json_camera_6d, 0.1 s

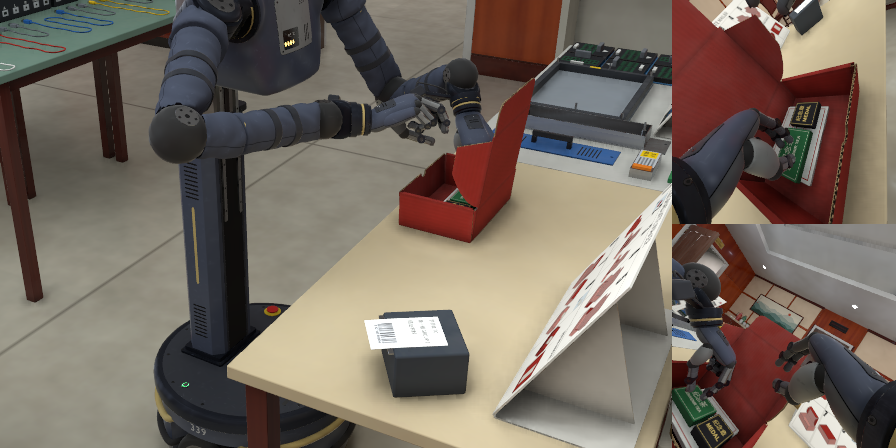R 189 -173 1687, 76 52 38, 64 -72 -29, 19, tips 16 32 124, 25 66 126, 6 66 125, -10 40 61, -22 39 55. L 275 -95 1849, 0 92 40, -24 -38 89, 16, tips 15 -34 124, 25 -64 126, 7 -65 126, -10 -40 62, -21 -40 56. Base. Camera 1624, 1 -89 -46
{"right": {"position": [0.189, -0.173, 1.687], "rotation": [-0.117, -0.462, 0.879, 0.635, -0.715, -0.291], "gripper": 0.019, "thumb": [0.016, 0.032, 0.124], "index": [0.025, 0.066, 0.126], "middle": [0.006, 0.066, 0.125], "ring": [-0.010, 0.040, 0.061], "little": [-0.022, 0.039, 0.055]}, "left": {"position": [0.275, -0.095, 1.849], "rotation": [-0.971, 0.094, -0.222, -0.241, -0.385, 0.891], "gripper": 0.016, "thumb": [0.015, -0.034, 0.124], "index": [0.025, -0.064, 0.126], "middle": [0.007, -0.065, 0.126], "ring": [-0.010, -0.040, 0.062], "little": [-0.021, -0.040, 0.056]}, "base": [0.000, 0.000, 0.000]}

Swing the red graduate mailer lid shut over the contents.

{"right": {"position": [0.194, -0.199, 1.681], "rotation": [0.005, -0.458, 0.889, 0.633, -0.686, -0.357], "gripper": 0.043, "thumb": [0.015, 0.018, 0.125], "index": [0.024, 0.076, 0.126], "middle": [0.006, 0.076, 0.126], "ring": [-0.010, 0.040, 0.065], "little": [-0.021, 0.039, 0.059]}, "left": {"position": [0.267, -0.129, 1.848], "rotation": [-0.992, 0.055, -0.115, -0.127, -0.392, 0.911], "gripper": 0.040, "thumb": [0.015, -0.019, 0.124], "index": [0.024, -0.074, 0.125], "middle": [0.006, -0.074, 0.126], "ring": [-0.010, -0.040, 0.064], "little": [-0.021, -0.039, 0.058]}, "base": [0.000, 0.000, 0.000]}
